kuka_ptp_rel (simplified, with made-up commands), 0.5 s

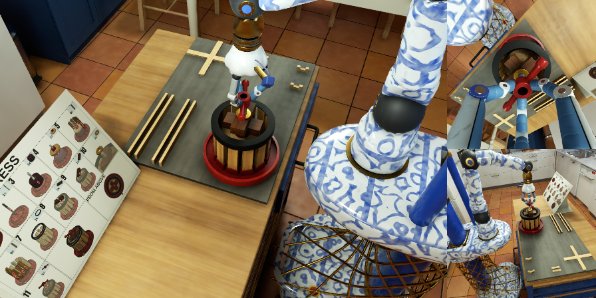R joints -88 2 -77 111 2 69 -8, 404 83 255, 0 0 -100, 95 32 0, 25, tips 0 -20 145, 19 13 146, -16 10 146. Torso joints 594. Base. Camera 205 748 938, 22 -58 -79, -94 -35 0

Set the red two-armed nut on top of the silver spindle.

PTP_REL {A1 0.26, A2 -1.48, A3 0.07, A4 3.58, A5 0.32, A6 -4.63, A7 -0.44}
GRIP(10.5)
SET_middle({middle_x 0.1, middle_y 1.2, middle_z 0.0})
